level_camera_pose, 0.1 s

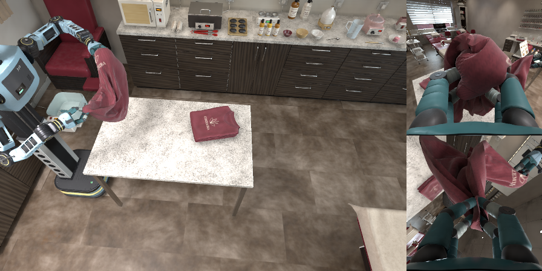R -632 1016 841, 58 20 79, -35 -82 47, 0, tips 18 -3 131, 19 11 133, -19 8 133, -19 -6 133. L -566 925 1168, 68 18 -71, -72 0 -69, 4, tips 18 11 129, 19 -10 129, -19 -9 129, -19 9 128. Base. Camera 1540, 1 83 56, 100 -1 0
R342754460558520579465418547000t500500500i500500500m500500500r500500500 L359731542568518429428500431004t500500500i500500500m500500500r500500500 B500500500

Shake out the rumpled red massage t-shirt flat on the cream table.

R341740458557516581472412538000t500523485i500462475m500465475r500537473 L357738536565516426425499434000t500483491i500526485m500526484r500474484
